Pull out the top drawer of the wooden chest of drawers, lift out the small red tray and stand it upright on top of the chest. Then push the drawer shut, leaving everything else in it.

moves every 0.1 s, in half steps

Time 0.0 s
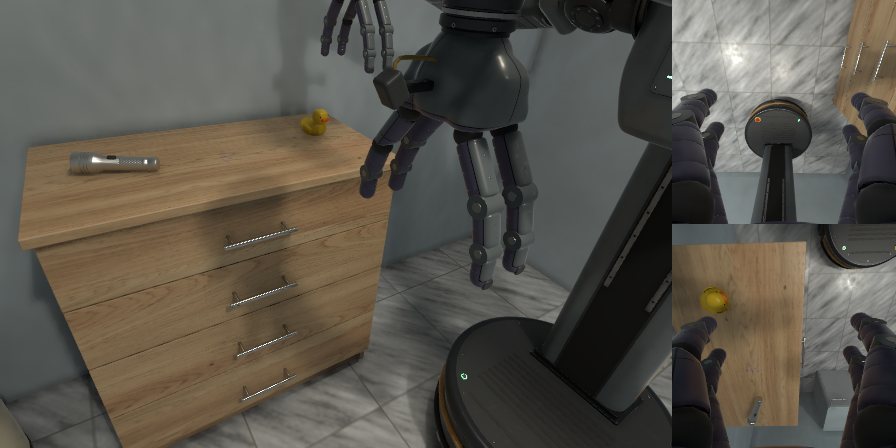C533 R511535474500600500552500415151t522413676i522587676m478587676r478413676e588514532 L529551338500600500448500585152t522588676i522412676m478412676r478588676e619507288

hold
R500504500 L500504500
R500512500e500514500 L500512500e500514500
R500526500e500528500 L500526500e500528500
R500538500e500538500 L500538500e500538500
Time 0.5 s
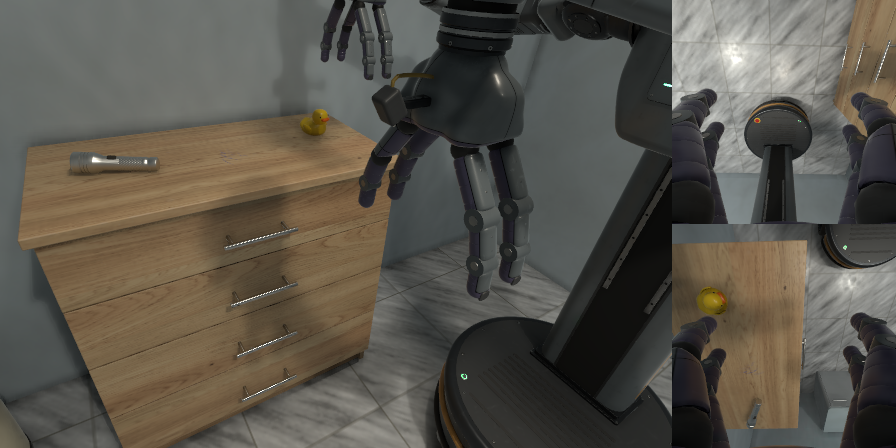C533 R511540474500600500552500415151t522413676i522587676m478587676r478413676e588517532 L529555338500600500448500585152t522588676i522412676m478412676r478588676e620510288

R500548500e503542501 L500548500e502542499
R500550500e504544502 L500550500e502544499
R502546499e503544501 L502546499e502544499
R502538499e500540500 L502538499e500540500
R500536500e500538500 L500538500e500538500
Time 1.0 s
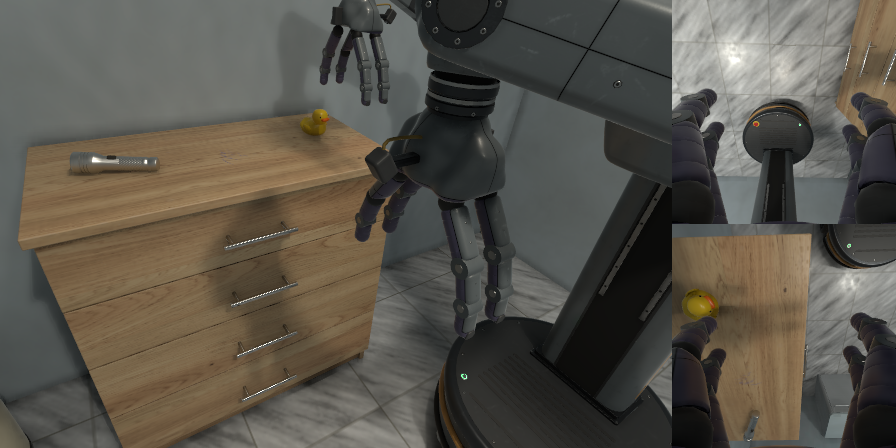C533 R511552474500600500552500415151t522413676i522587676m478587676r478413676e589528532 L529568338500600500448500585152t522588676i522412676m478412676r478588676e620522288

R500536500e500538500 L500536500e500538500
R500538500e500538500 L500538500e500538500
R500538500e500538500 L500538500e500538500
R502534499e500538500 L500536500e500538500
R502534499e500536500 L501534502e500536500
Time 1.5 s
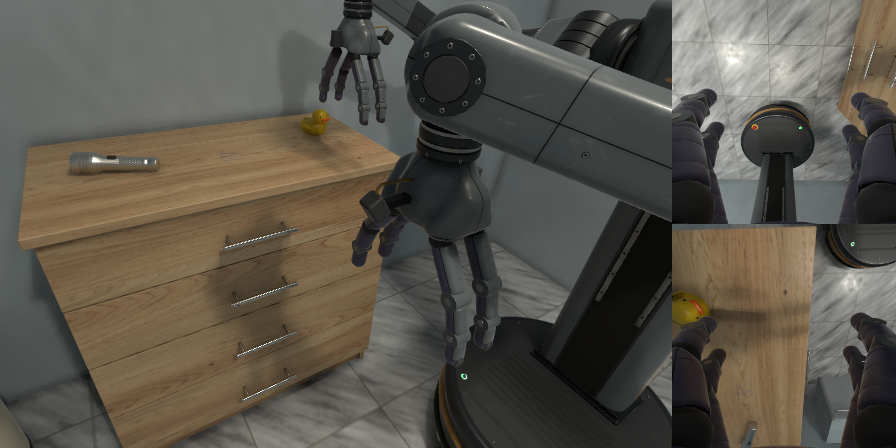C533 R511563474500600500552500415151t522413676i522587676m478587676r478413676e589539532 L528578338500600500448500585152t522588676i522412676m478412676r478588676e620532288

R500536500e500536500 L503536501e500536500
R500536500e500536500 L502536499e500536500
R500534500e500536500 L500534500e500534500
R500532500e500534500 L500532500e500534500
R500524500e497530499 L500524500e498530501
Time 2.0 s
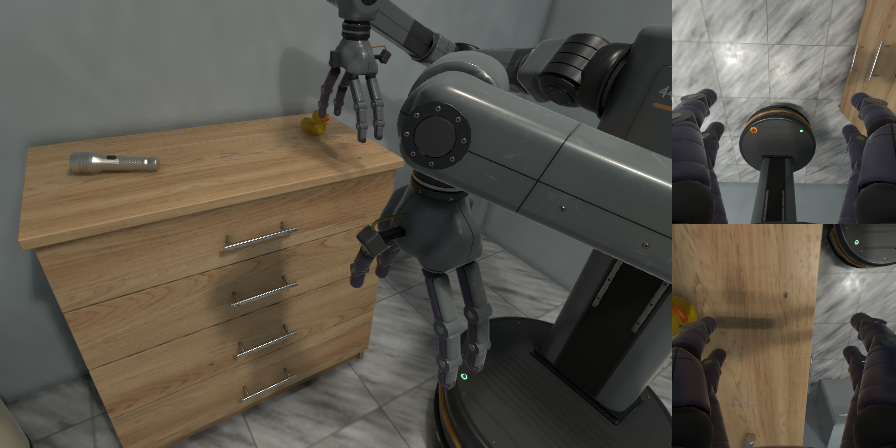C533 R511572474500600500552500415151t522413676i522587676m478587676r478413676e589548532 L529588338500600500448500585152t522588676i522412676m478412676r478588676e620542288

R502512499e496522501 L500512500e498520501
hold
hold
hold
hold
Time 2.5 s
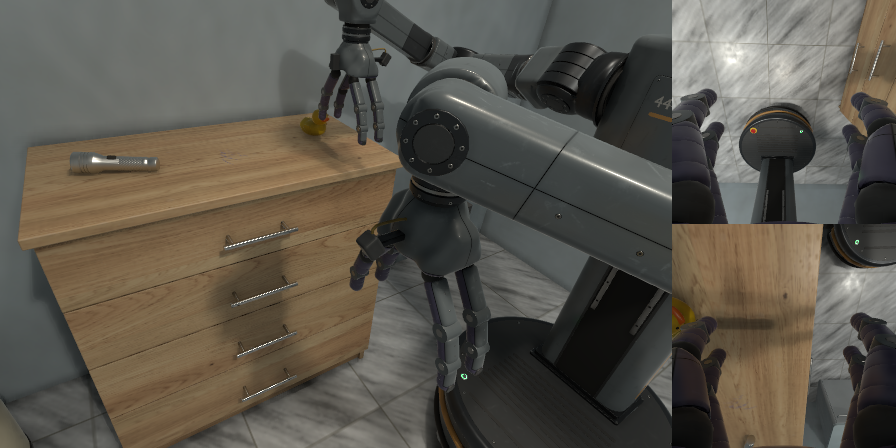C533 R511573474500600500552500415151t522413676i522587676m478587676r478413676e588551532 L529588338500600500448500585152t522588676i522412676m478412676r478588676e619544288

L486514522509500506500t500498500i500502500m500502500r500498500
L471526546518498512500t500490500i500510500m500510500r500490500
L462534562524496518500t500488500i500512500m500512500r500488500
L456538570528496520500t500490500i500511500m500511500r500489500
R500500500 L453540577532498522500t500493500i500511500m500511500r500489500
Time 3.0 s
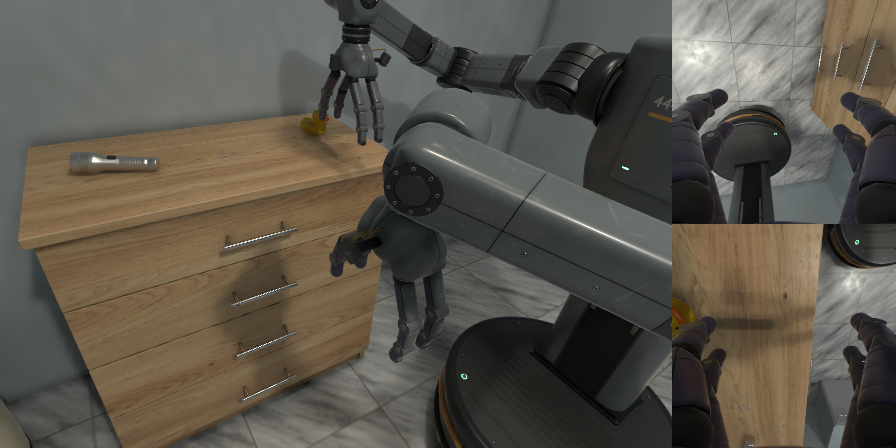C533 R511573474500600500552500415151t522413676i522587676m478587676r478413676e588551532 L519596354487597519448477582129t522574676i522426676m478426676r478574676e619552290

L449542579533498524500t500495500i500511500m500511500r500489500
L448540580533496524500t500495500i500511500m500511500r500489500
L448534580533496524500t500494500i500511500m500511500r500489500
L445528580531498525500t500492500i500511500m500511500r500489500
L443524581531498525500t500492500i500511500m500511500r500489500
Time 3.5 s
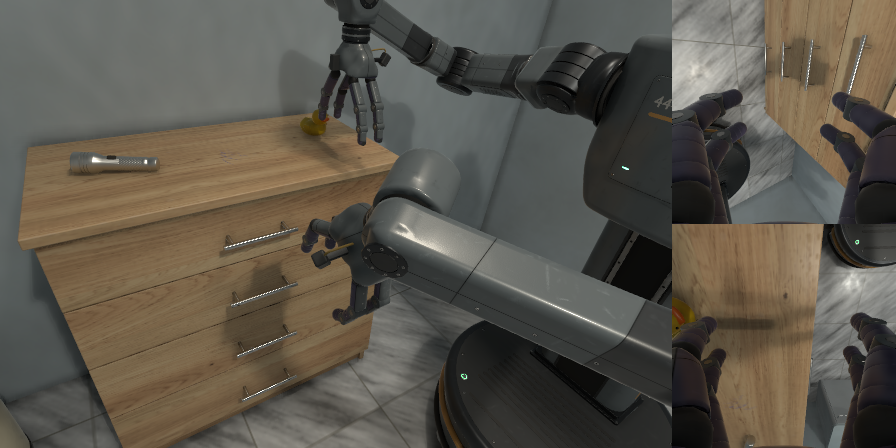C533 R511573474500600500552500415151t522413676i522587676m478587676r478413676e588551532 L504605377468583546454444569101t522564676i522444676m478444676r478556676e618567297

L442518582533498524500t500491500i500512500m500512500r500488500
L439516582533498524500t500491500i500512500m500512500r500488500
L438514580533496524500t500491500i500512500m500512500r500488500
L439518582533496524500t500491500i500512500m500512500r500488500
L439528582531498525500t500489500i500512500m500512500r500488500
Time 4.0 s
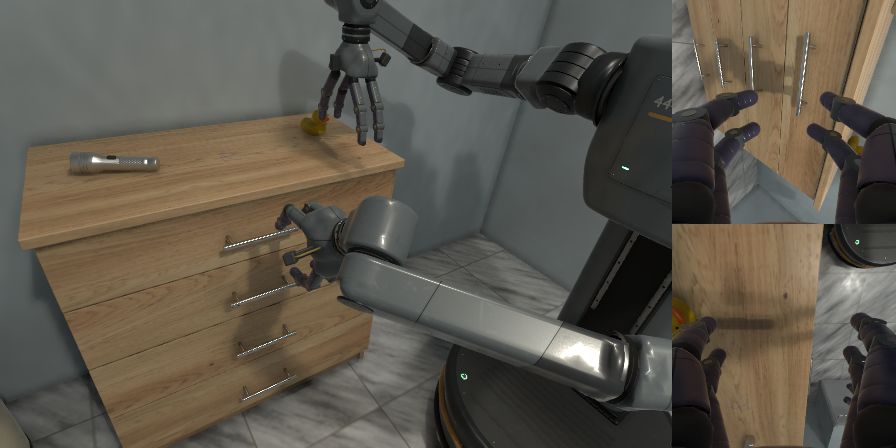C533 R511573474500600500552500415151t522413676i522587676m478587676r478413676e588551532 L488609401454558567467419548068t522549676i522462676m478462676r478538676e615581312

L439536579530498523500t500488500i500511500m500511500r500489500
L447540569525496519500t500488500i500506500m500506500r500494500
L457540558521496517500t500488500i500504500m500504500r500496500
L467534544516498513500t500498499i500505499m500505499r500495499
L475528531511498509500t500492498i500515496m500515496r500485496
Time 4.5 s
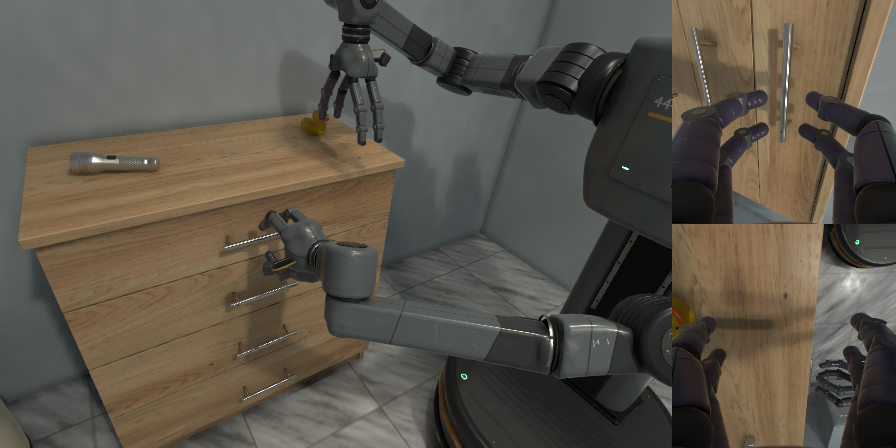C533 R511573474500600500552500415151t522413676i522587676m478587676r478413676e588551532 L475618417447537577479407530042t522534676i522473676m478473676r478527676e612591336

L487514516506498506500t500498499i500502499m500502499r500498499
L499506506502498503500t500490498i500509497m500509497r500491497
Lt500498501i500492502m500492502r500508502
Li500493502m500493502r500507502
hold
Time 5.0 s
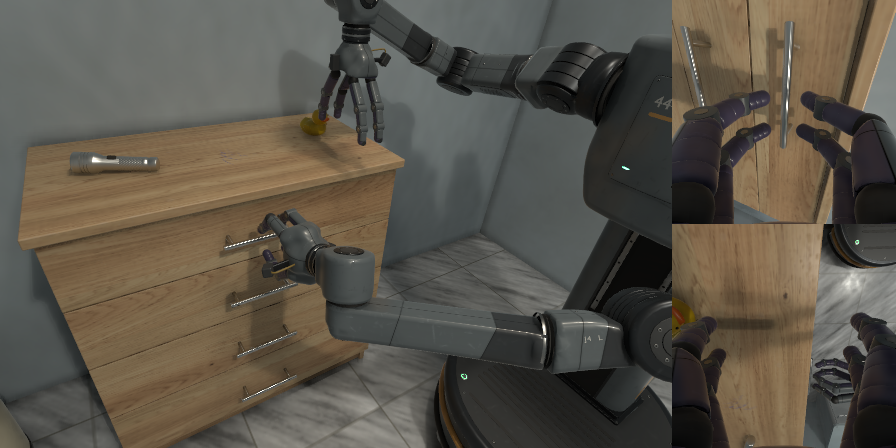C533 R511573474500600500552500415151t522413676i522587676m478587676r478413676e588551532 L475619419446534577480406528036t522528676i522473676m478473676r478527676e613592340

Le498494494
L500498500e496488483
Le492484477
Le492482474
L500500500e492482477
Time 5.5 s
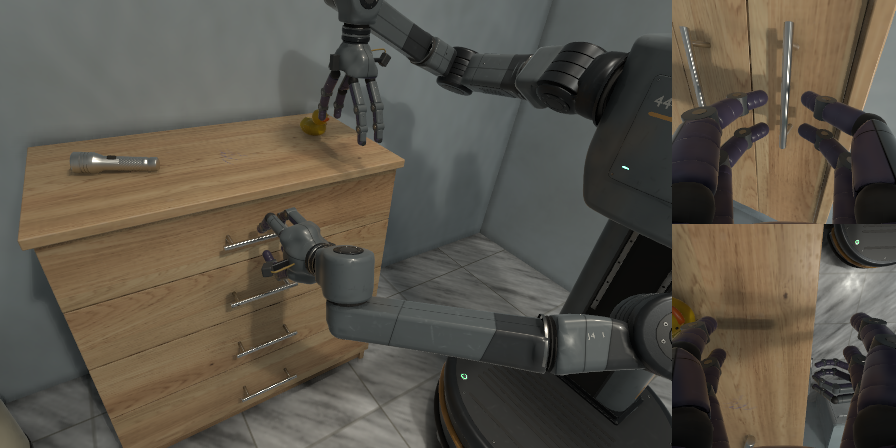C533 R511573474500600500552500415151t522413676i522587676m478587676r478413676e588551532 L475619419446534577480406528038t522528676i522472676m478472676r478528676e611588335

Le493482478
Le493480478
Le491480479
Le492480481
Le493480483
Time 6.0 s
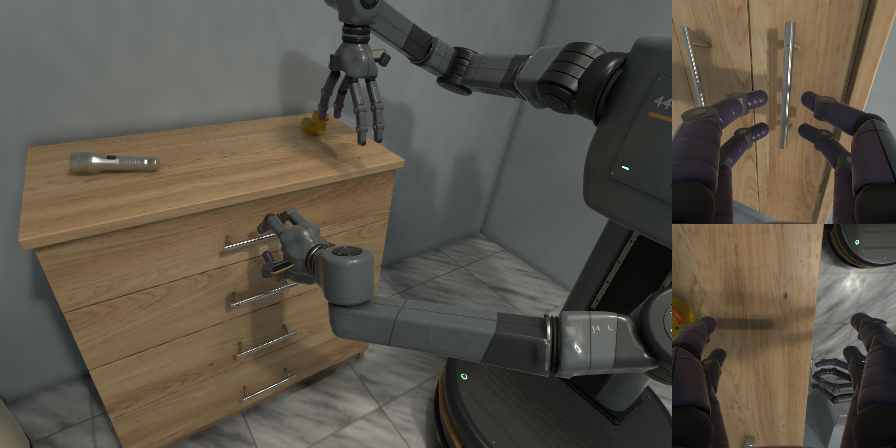C533 R511573474500600500552500415151t522413676i522587676m478587676r478413676e588551532 L474619419446534577480406528038t522528676i522472676m478472676r478528676e609583330

Le492478484
L498502501t500496500i500504500m500504500r500496500e491480489
L490508514t500495500i500505500m500505500r500495500e488488515
L480512528t500495500i500505500m500505500r500495500
L479512533t500495500i500505500m500505500r500495500
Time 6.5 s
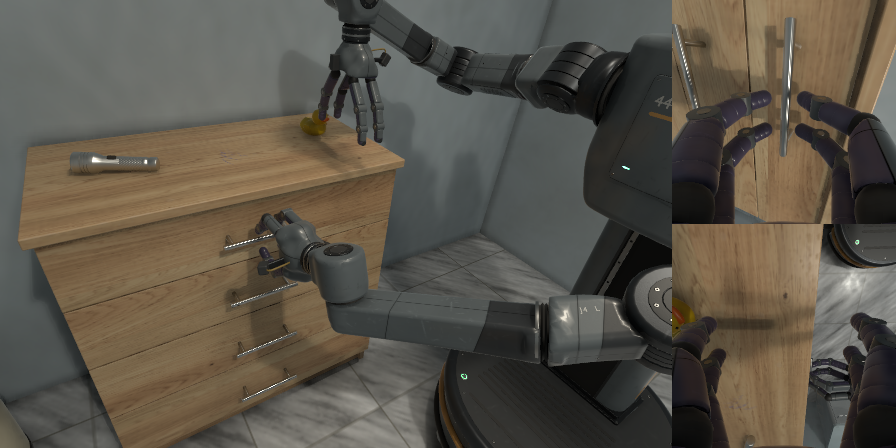C533 R511573474500600500552500415151t522413676i522587676m478587676r478413676e588551532 L472621423446534577480406528027t522523676i522477676m478477676r478524676e606579333

L482510527t500495500i500505500m500505500r500495500
L490506514t500495500i500505500m500505500r500495500
Lt500495500i500505500m500505500r500495500
L500500500t500495500i500505500m500505500r500495500
Lt500495500i500505500m500505500r500495500
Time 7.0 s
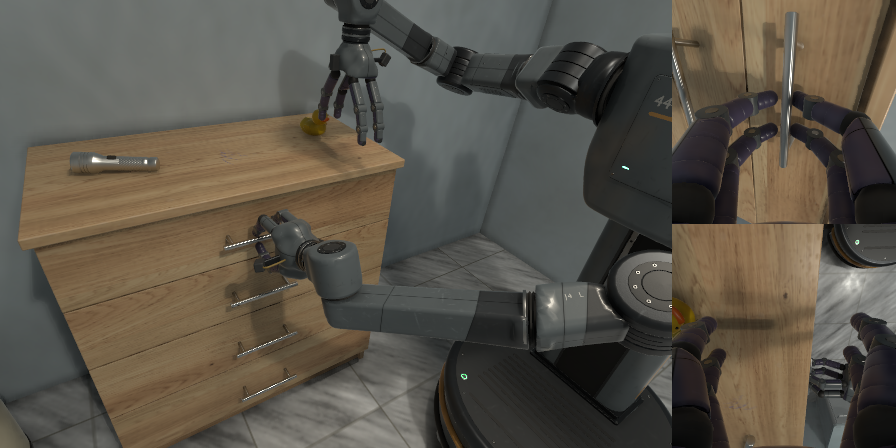C533 R511573474500600500552500415151t522413676i522587676m478587676r478413676e588551532 L470622425446534577480406528012t522515676i522484676m478484676r478516676e604579339

Lt500495500i500505500m500505500r500495500
Lt500495500i500505500m500505500r500495500
Lt500501500i500505500m500505500r500495500
Li500505500m500505500r500495500
L501500497i500505500m500505500r500495500
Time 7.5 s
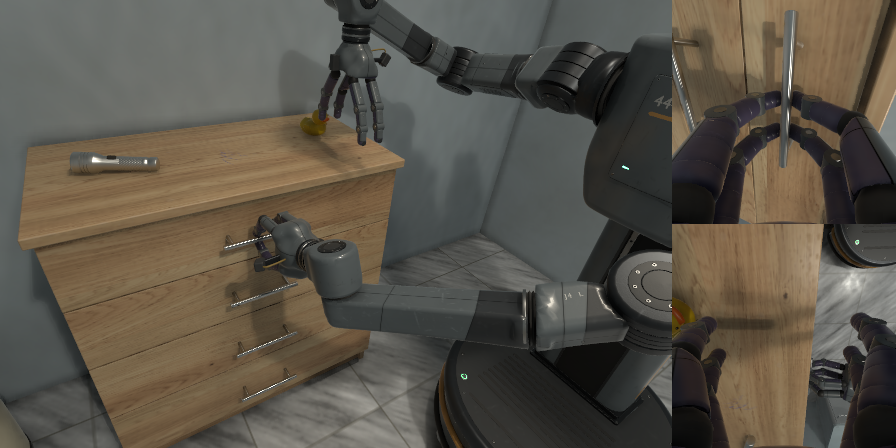C533 R511573474500600500552500415151t522413676i522587676m478587676r478413676e588551532 L470622426446534577480406528003t522514676i522491676m478491676r478509676e604579339

L508498487t500493498i500506497m500506497r500494497
L515498476t500484494i500516491m500516491r500484491
L523500458t500477489i500527484m500526484r500472483
L533500442t500476488i500528483m500527484r500469482
R503496498 L543500428r500471483
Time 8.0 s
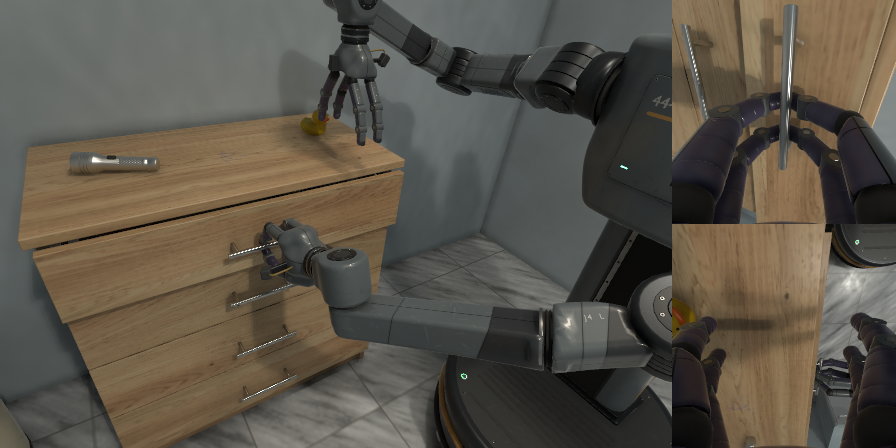C533 R511573474500600500552500415151t522413676i522587676m478587676r478413676e588551532 L475622419446535577480406528000t522508675i522497673m478495674r478507675e607580330

R502496496 L547496416t500481490
L549498415
L549498415
R504498499 L549498415m500526485
L551498413i500525485
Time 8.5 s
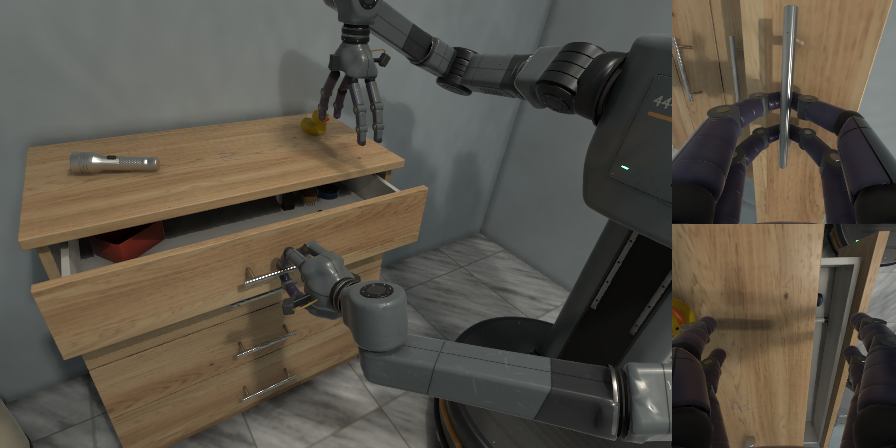C533 R511573474500600500552500415151t522413676i522587676m478587676r478413676e588551532 L487622399446534577480406528000t522509675i522496674m478495674r478507675e618582309

L551498413
L549498412t500479489
L551498413
L551498413e560494443
L547498416r500471483
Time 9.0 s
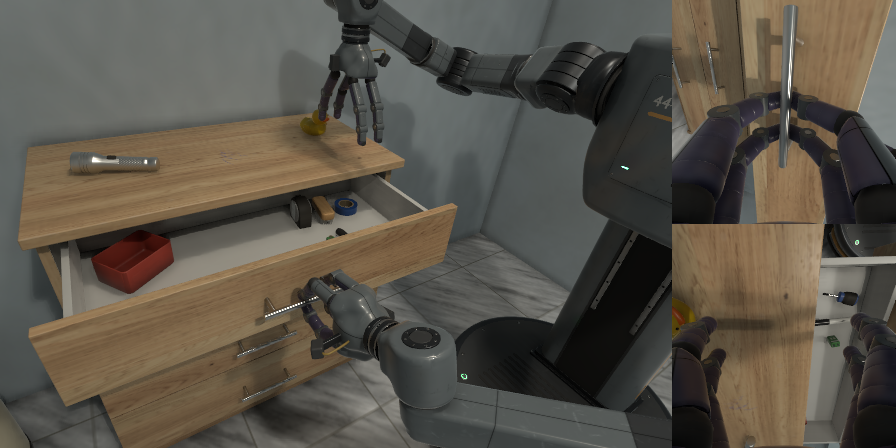C533 R511573474500600500552500415151t522413676i522587676m478587676r478413676e588551532 L499622379446534577480406528000t522509675i522496674m478495674r478507675e632582294

L546498421
L540498430
L534498439
L526498452
L519498461
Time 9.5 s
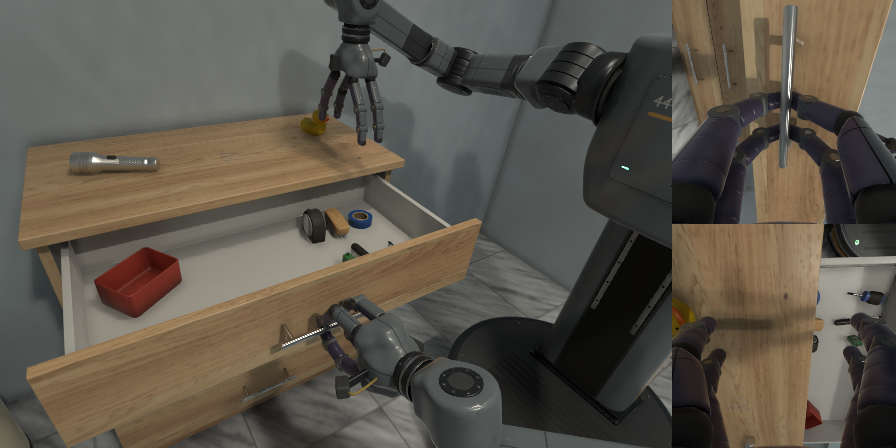C533 R511573474500600500552500415151t522413676i522587676m478587676r478413676e588551532 L507622365447534577480406528000t522509675i522496674m478495674r478507675e643582286

L511498473
hold
L504498488
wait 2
R501498497
hold
R499500496
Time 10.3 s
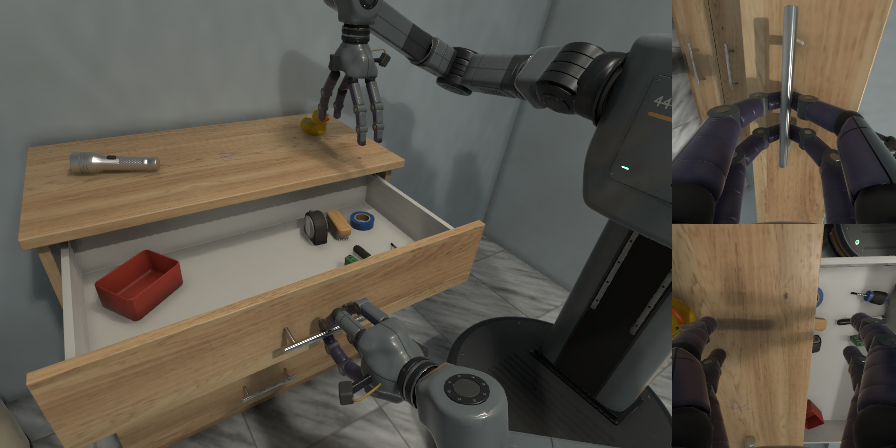C533 R511573474500600500552500415151t522413676i522587676m478587676r478413676e588551532 L508622364447534577480406528000t522509675i522496674m478495674r478507675e644582285

R497502492498498501500
R496502491e496508498
R495502489497498502500e494510494
R494502487497496502500e495508496
R493504486497496502500e491506494
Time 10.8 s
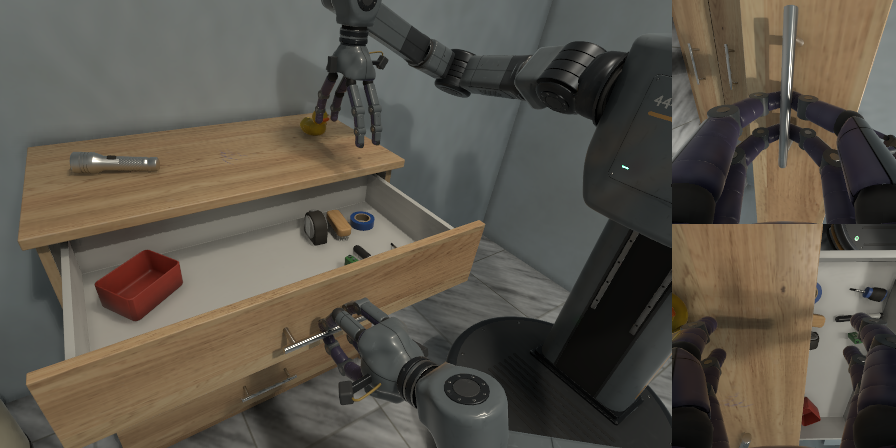C533 R509574472499600498554499416151t522413676i522587676m478587676r478413676e587552532 L508622364447534577480406528000t522509675i522496674m478495674r478507675e644581285

R492506484497496502500e491508494
R489504481497494502500e492510496
R491504479495494503500e491508494
R490504478495494503500e491508494
R488506474495494503500e487510492
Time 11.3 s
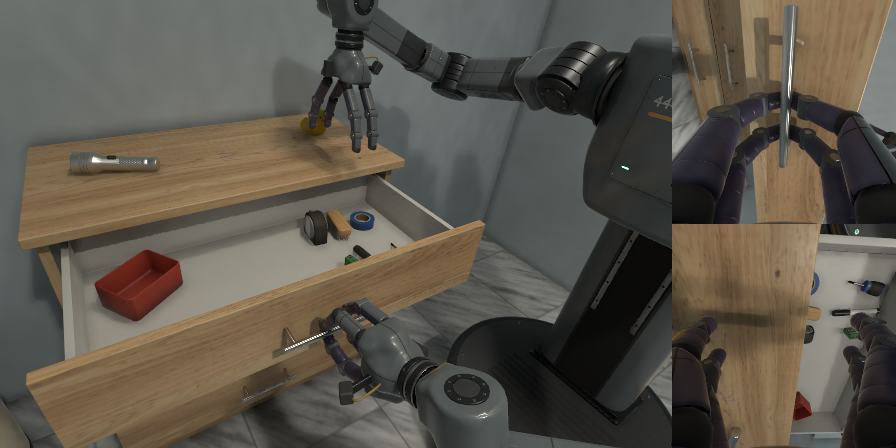C533 R506576467497600494558497419151t522413676i522587676m478587676r478413676e584554530 L508622364447534577480406528000t522509675i522496674m478495674r478507675e644581285

R487506473495494503500e486510490
R486504471495492503500e487510492
R486504471494492506500e485510488
R484504469494492506500e486512490
R483504468494492506500e485510488
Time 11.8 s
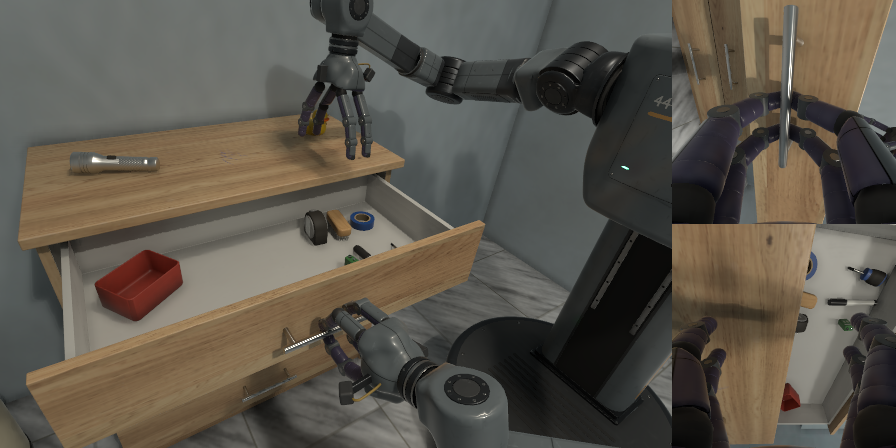C533 R502578459494599489564496423151t522413676i522587676m478587676r478413676e580557527 L508622364447534577480406528000t522509675i522496674m478495674r478507675e644582285

R484502465494492506500e486508490
R484502465494492506500e481506486
R484500465494490506500e481508486
R483500463494490506500e480508484
R484498462496490508500e480504484
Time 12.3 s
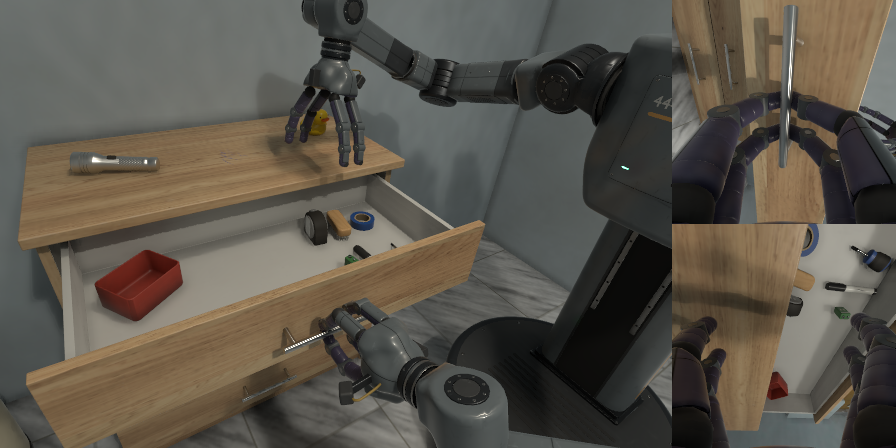C533 R496578449491598484571496429151t522413676i522587676m478587676r478413676e574558524 L508622364447534577480406528000t522509675i522496674m478495674r478507675e644582285

R483498461496490508500e481504486
R483496461496490508500e485508488
R483496463496492508500e484506487
R483494463496492508500e485504488
R484494462497490509500e484502487
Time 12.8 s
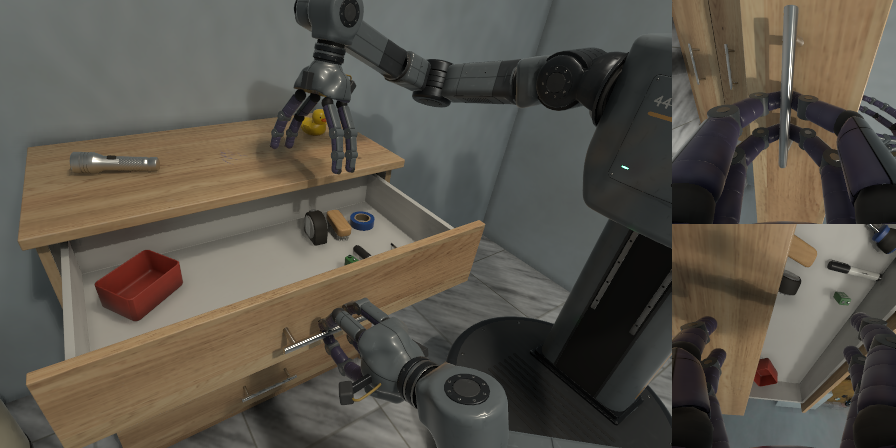C533 R491578439486597480577498436151t522413676i522587676m478587676r478413676e569557520 L508622364447534577480406528000t522509675i522496674m478495674r478507675e644581285

R484494462497490509500e484502487
R484492465498490508500e485502488
R485492467498490508500e485500488
R486490468498492508500e485496488
R484490469498492508500
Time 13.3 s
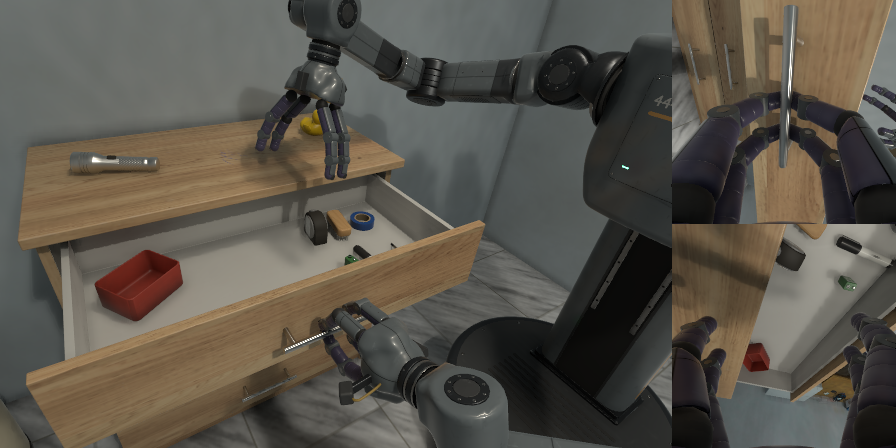C533 R486576430480595478582504444151t522413676i522587676m478587676r478413676e564556517 L508622364447534577480406528000t522509675i522496674m478495674r478507675e644581285

R484490469497492509500
R487490473498492508500e491496494
R488490474499494510500e487486492
R486490476499494510500e487486492
R487490477500494507500e491492494
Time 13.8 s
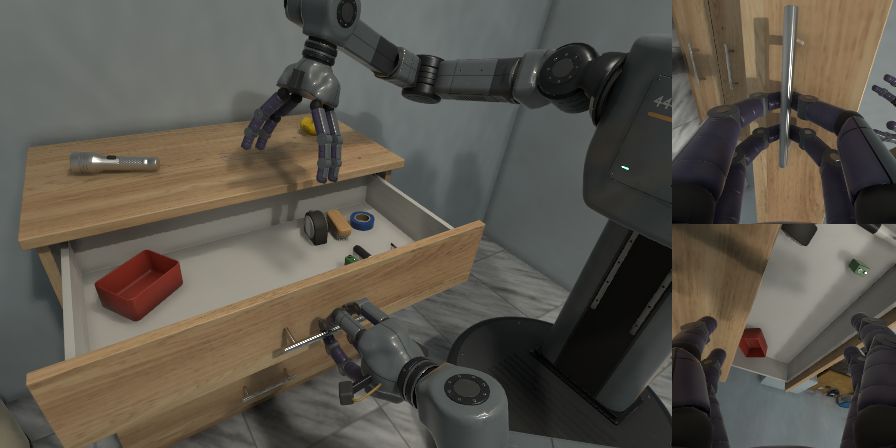C533 R482574423474594476586510450151t522413676i522587676m478587676r478413676e560554514 L508622364447534577480406528000t522509675i522496674m478495674r478507675e644582285

R488490479500494507500e491490494 L502498489
R489490481500494507500e493488497
R490490485500494507500e492486496
R490490485500496507500e494486499
R491492487500496507500e496492498
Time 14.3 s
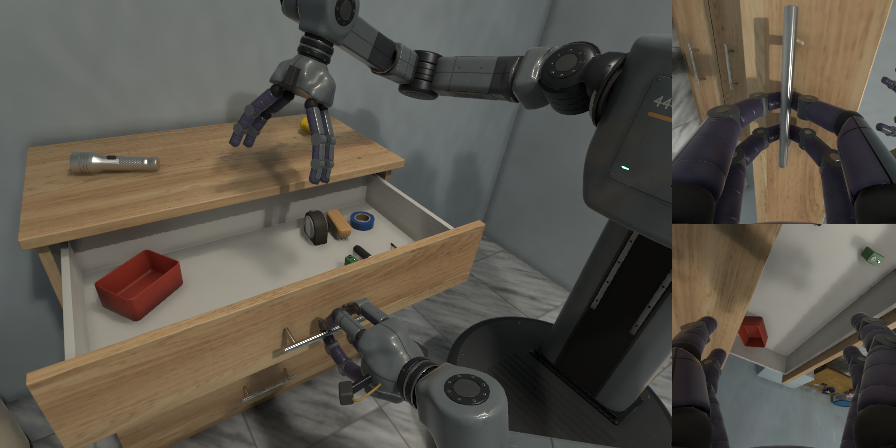C533 R478571418470592475587516454151t522413676i522587676m478587676r478413676e558551512 L508622364447534577480406528000t522509675i522496674m478495674r478507675e644582285

R492492488499496506500e495490496
R492492488501496504500e496492498
R493492490501498504500e496494498
R496494491501498504500e497492499
R496494493501498504500e498492501
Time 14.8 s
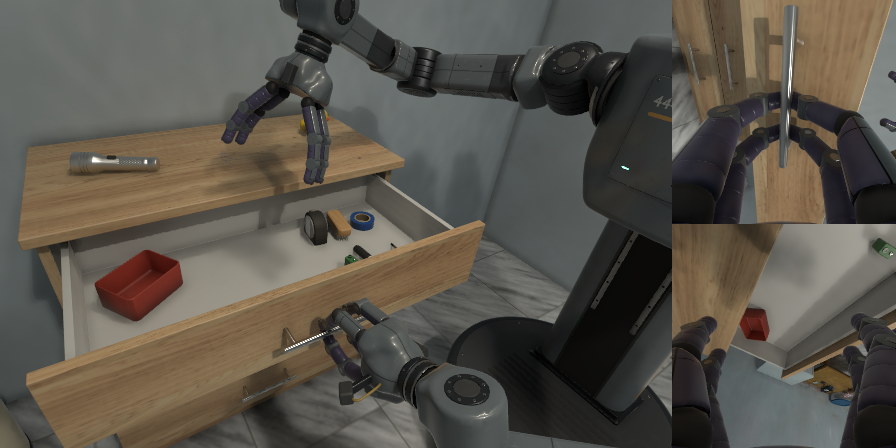C533 R476570416467591474588520457151t522413676i522587676m478587676r478413676e556549512 L508622364447534577480406528000t522509675i522496674m478495674r478507675e644582285

R497494495
R498496497
R499498496501498502500
hold
hold
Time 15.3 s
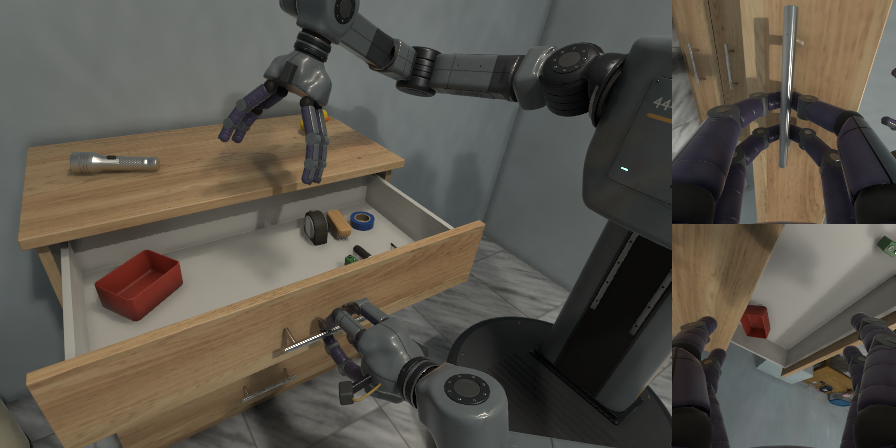C533 R475569415466590474588522458151t522413676i522587676m478587676r478413676e556549511 L508622364447534577480406528000t522509675i522496674m478495674r478507675e644582285

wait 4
R501498497
hold
R502498499
hold
R501498497t500502500i500498500m500498500r500502500
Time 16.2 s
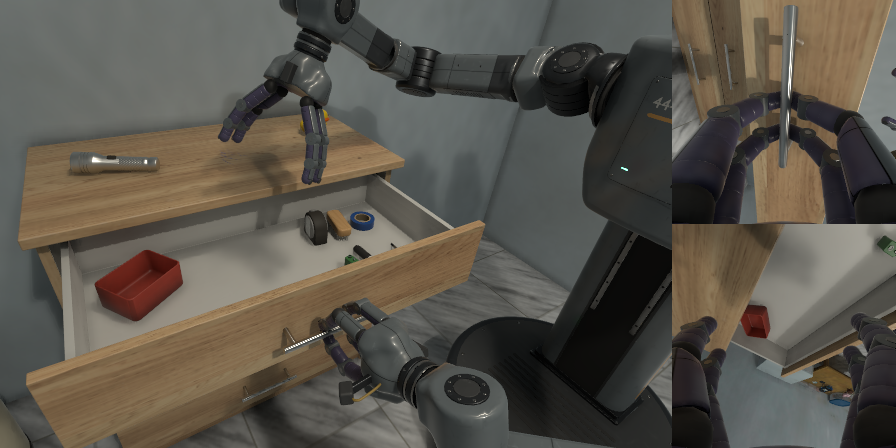C533 R475569415466590474588522458151t522413676i522587676m478587676r478413676e556549511 L508622364447534577481406528000t522509675i522496674m478495674r478507675e644582285

R483510482t500511500i500489500m500489500r500511500
R462524465502500496500t500512500i500488500m500488500r500512500
R445536450503500493500t500510500i500489500m500489500r500511500
R437540441504502495500t500506500i500489500m500489500r500511500
R435542438504502495500t500505500i500489500m500489500r500511500
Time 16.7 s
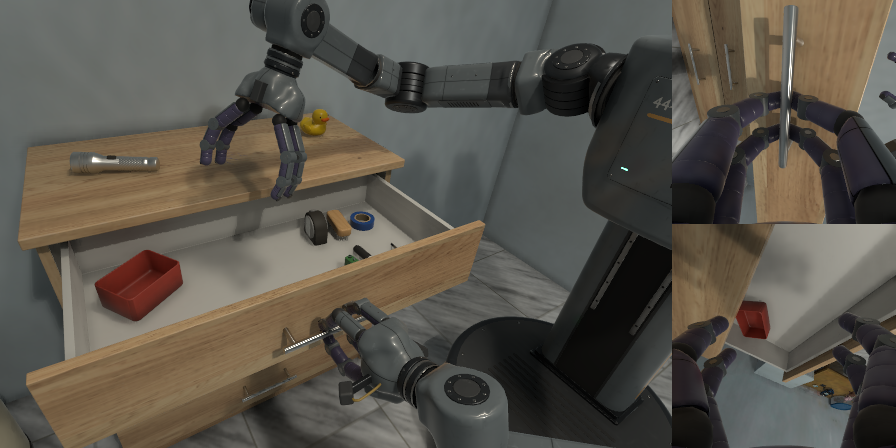C533 R463576406470592476589518458125t522427676i522571676m478571676r478429676e546557496 L508622364447534577480406528000t522509675i522496674m478495674r478507675e645582285

R435542438504500495500t500505500i500489500m500489500r500511500
R433542439505500497500t500507500i500489500m500489500r500511500
R433542439505502497500t500508500i500489500m500489500r500511500
R433542439505502497500t500508500i500489500m500489500r500511500
R431544440505500497500t500509500i500489500m500489500r500511500
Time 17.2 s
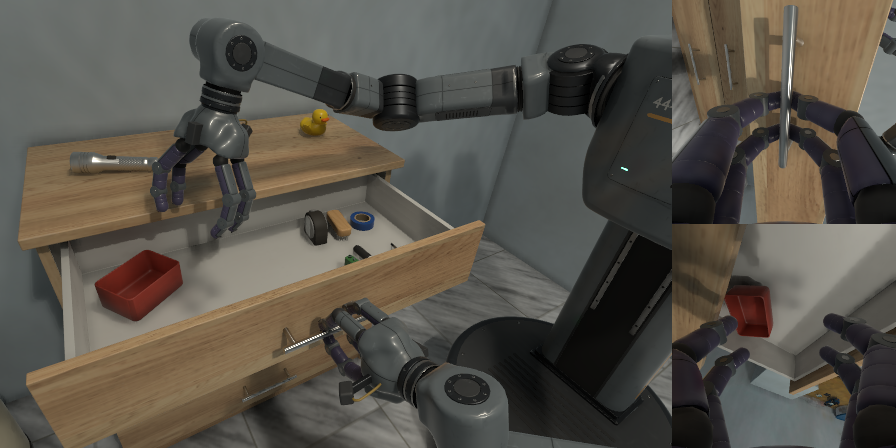C533 R445588389476595480590514459096t522438676i522554676m478554676r478446676e536559470 L508622364447534577480406528000t522509675i522496674m478495674r478507675e645582285

R433548446503500498500t500509500i500489500m500489500r500511500
R437554456502502499500t500509500i500488500m500488500r500512500
R446556469503502501500t500509500i500488500m500488500r500512500
R456554481t500511500i500488500m500488500r500512500
R468546492t500512500i500487500m500487500r500513500
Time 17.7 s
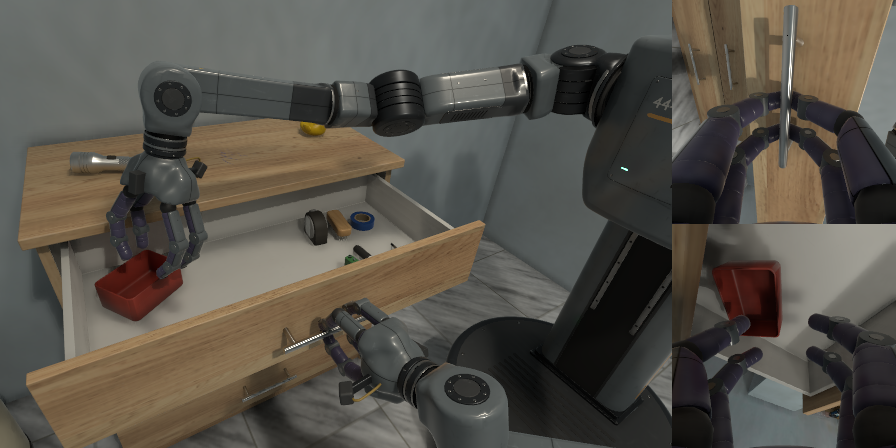C533 R429603379480597483591511460063t522453676i522536676m478536676r478464676e533552445 L508622364447534577480406528000t522509675i522496674m478495674r478507675e645582285

R477538498t500512500i500494500m500494500r500506500
R487522502t500513500i500494500m500494500r500506500
R496506501t500505499i500497499m500497499r500503499
R498500501t500507498i500487497m500487497r500513497
R500498500500500500500t500505500i500499500m500499500r500501500
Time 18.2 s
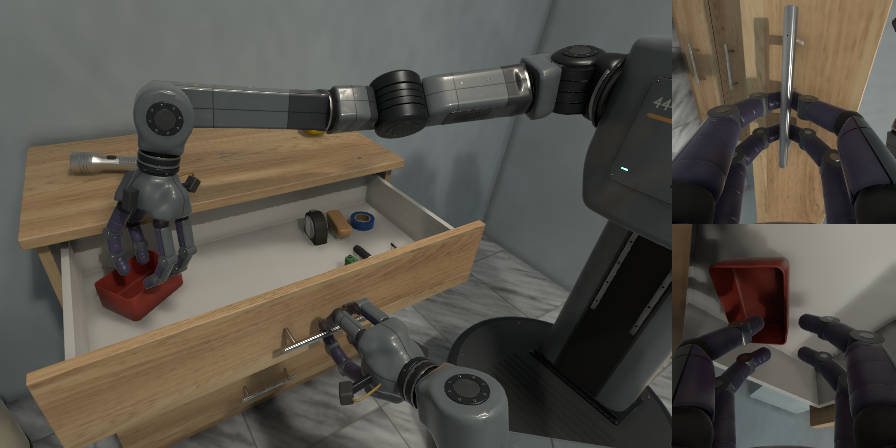C533 R426609379479596482590512459036t522469675i522525675m478525675r478475675e533551442 L508622364447534577481406528000t522509675i522496674m478495674r478507675e645582285

Rt500508498i500491497m500491497r500509497
Rt500502501i500505501m500505501r500495501
R500500500t500501501i500500501m500500501r500500501
R500512500t500502501i500499502m500499502r500501502
R500526500t500505500
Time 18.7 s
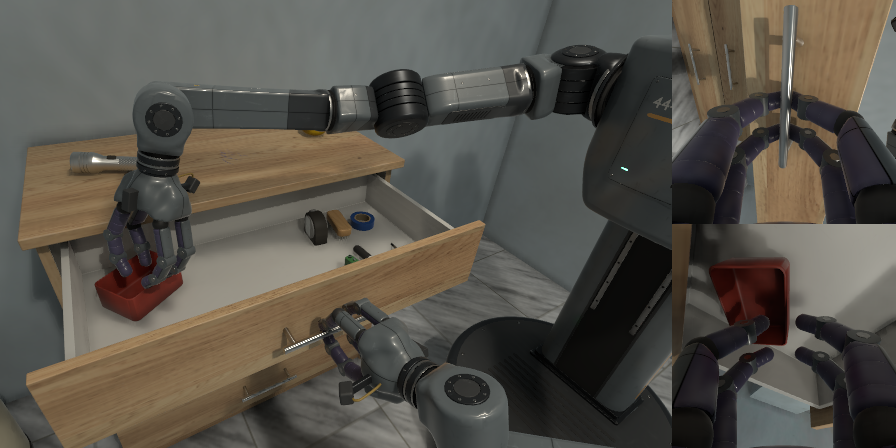C533 R426610379479596482591512459028t522475676i522522676m478522676r478478676e533551441 L508622364447534577481406528000t522509675i522496674m478495674r478507675e644582285

R501536502t500505500i500495500m500495500r500505500
R501540502t500505500i500495500m500495500r500505500
R501538502t500505500i500495500m500495500r500505500
R500530500t500505500i500495500m500495500r500505500
R501520497t500505500i500495500m500495500r500505500
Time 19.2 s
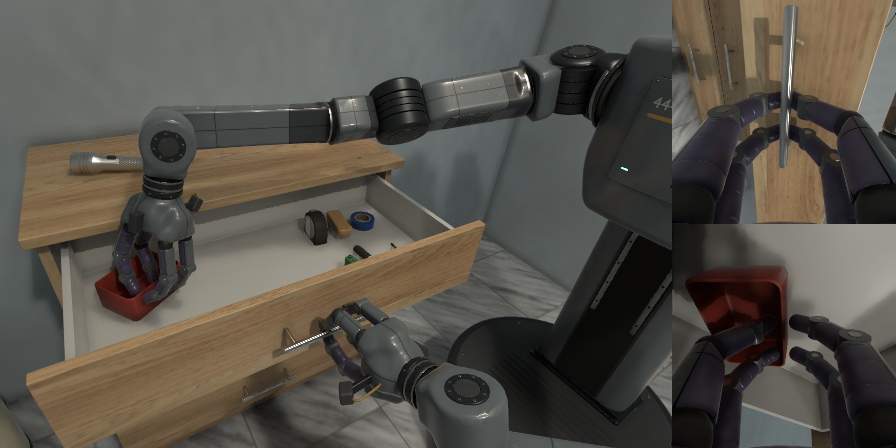C533 R426620380479596483591512459012t522484676i522515676m478515676r478485676e534554440 L508622364447534577480406528000t522509675i522496674m478495674r478507675e645582285

R501516497t500505500i500495500m500495500r500505500
R502510499t500505500i500495500m500495500r500505500
Rt500505500i500494500m500494500r500506500
Rt500505500i500499500r500501500
Rt500502499i500496498m500496498r500505498
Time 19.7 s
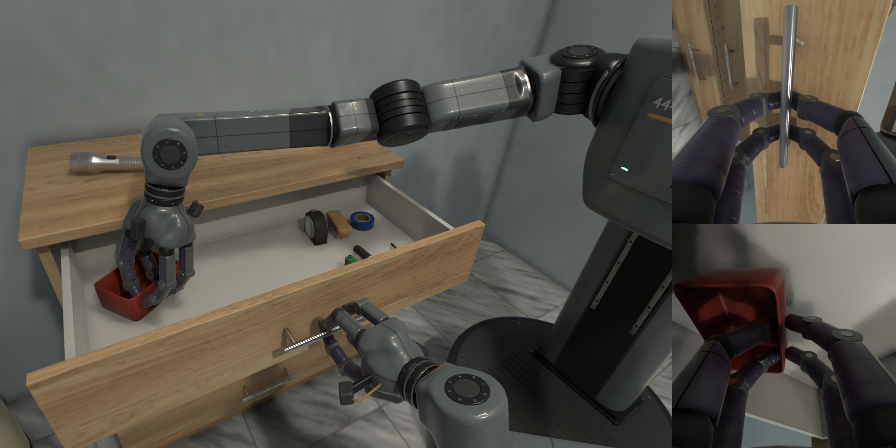C533 R426622380479596482591512459000t522490676i522510677m478509677r478490677e534555440 L508622364447534577480406528000t522509675i522496674m478495674r478507675e645582285

Rt500509495i500484492m500484492r500517492
Rt500517491i500473485m500474485r500528485
Rt500521489i500469482m500469482r500532481
Rt500520489i500470483r500531482
hold
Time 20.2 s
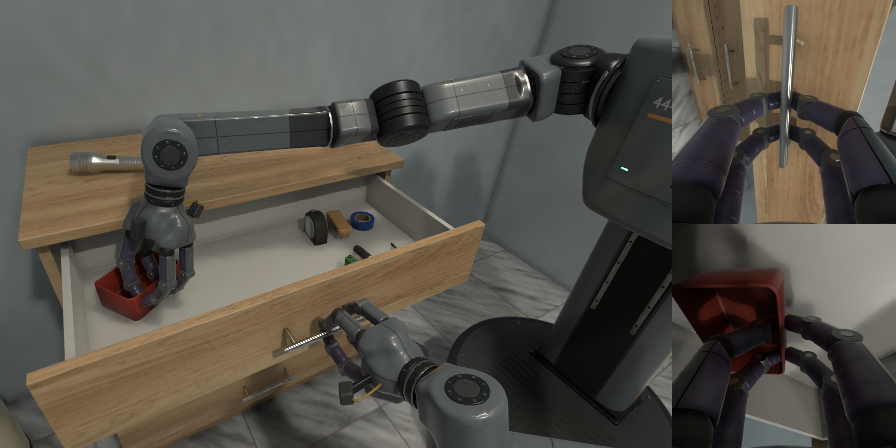C533 R426622380479596482591512459000t522492675i522508675m478508675r478492676e534555440 L508622364447534577480406528000t522509675i522496674m478495674r478507675e645582285

R504486495
R507472488
R515460476
R523452466
R524436465
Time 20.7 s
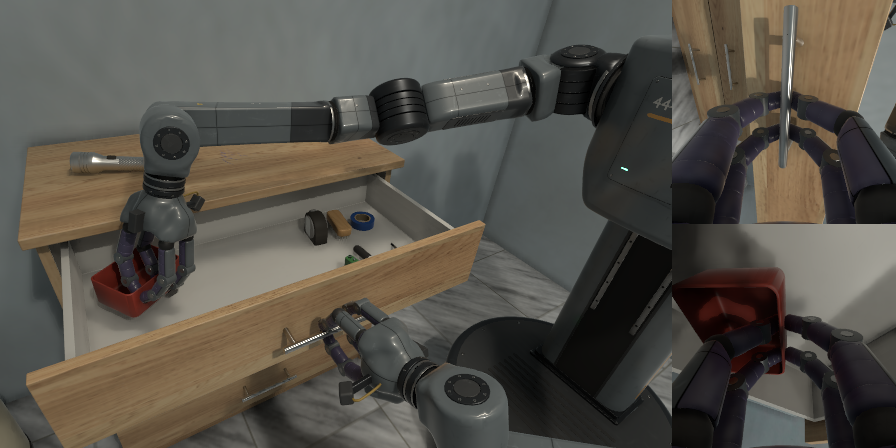C533 R429615375479596482591512459000t522492675i522508675m478508675r478492676e534555441 L508622364447534577480406528000t522509675i522496674m478495674r478507675e645582285

R521416470
R513400479
R506394491
R502394499
R501400502
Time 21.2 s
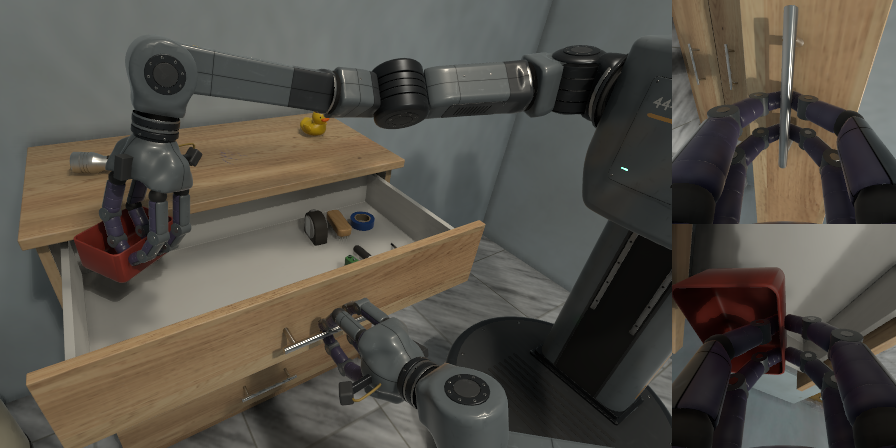C533 R431589371479596482591512459000t522492675i522508675m478508675r478492676e532545440 L508622364447534577481406528000t522509675i522496674m478495674r478507675e645582285

R502414499
R502432499
R502458499
hold
hold
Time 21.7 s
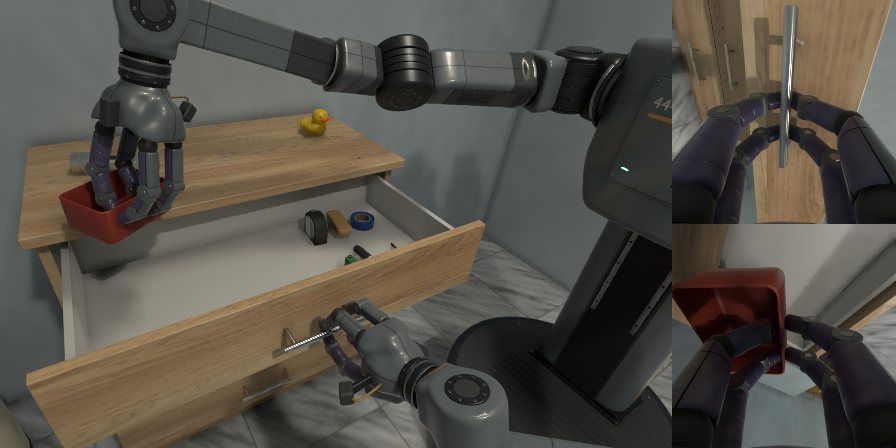C533 R431574371479596482591512459000t522492675i522508675m478508675r478492676e532536438 L508622364447534577481406528000t522509675i522496674m478495674r478507675e645582285

hold
R507498522
R515498548e494542559
R520500573
R523500585499500498500
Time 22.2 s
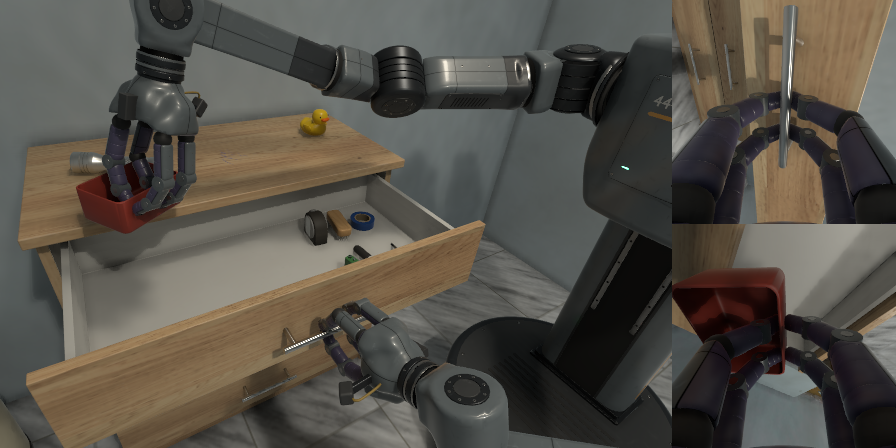C533 R434574380479596482590512459000t522492675i522508675m478508675r478492676e531543449 L508622364447534577480406528000t522509675i522496674m478495674r478507675e645581285

R526500593
R527498598499500496500
R527498602
R527500602
R529500601
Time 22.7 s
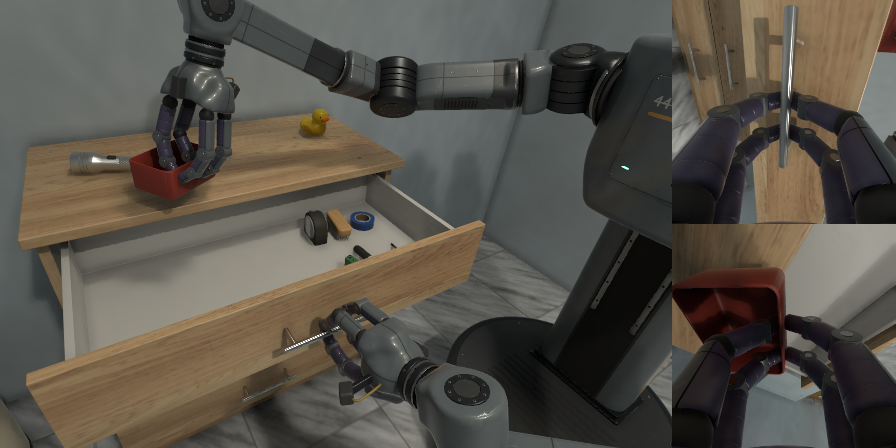C533 R442574406480596482591511459000t522492675i522508675m478508675r478492676e536551474 L508622364447534577480406528000t522509675i522496674m478495674r478507675e645582285

R529500601499500496500
R527498602
R527498602
R528498599499500496500
R526502593
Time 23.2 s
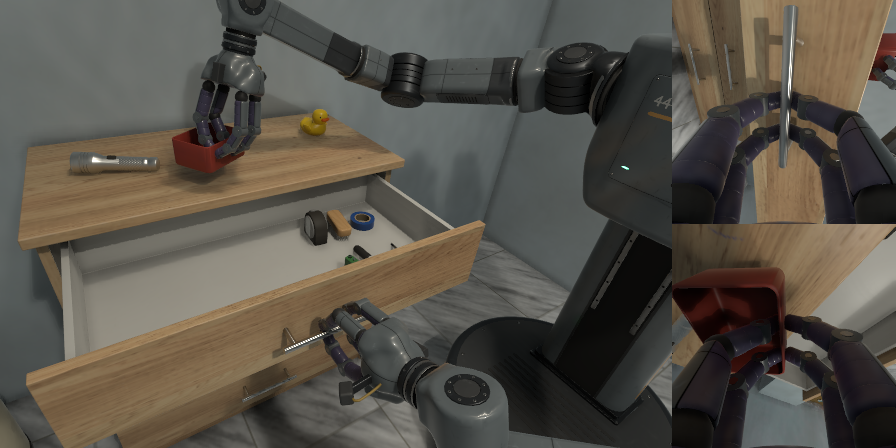C533 R450574434482596481591509459000t522492675i522508675m478508675r478492676e546551497 L508622364447534577480406528000t522509675i522496674m478495674r478507675e645582285

R520518573
R513536549
R506544523
R502538506
R502528499
